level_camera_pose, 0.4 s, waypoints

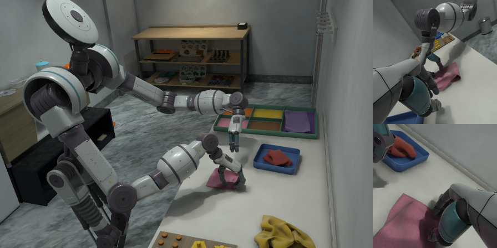R 136 999 1318, -8 100 3, 96 8 -28, 36, tips 22 31 153, 30 86 154, 6 88 154. L 180 926 1517, -3 98 -17, 17 18 97, 14, tips 21 -41 153, 30 -75 154, 6 -75 155. Base. Camera 1024, -3 45 89, 100 7 0
R534750579492600503596508472036t500500500i500500500m500500500 L545731629497598483517518597014t500500500i500500500m500500500 B500500500

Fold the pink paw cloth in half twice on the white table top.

R535750579492600503596509472020t501514497i500491498m500494500
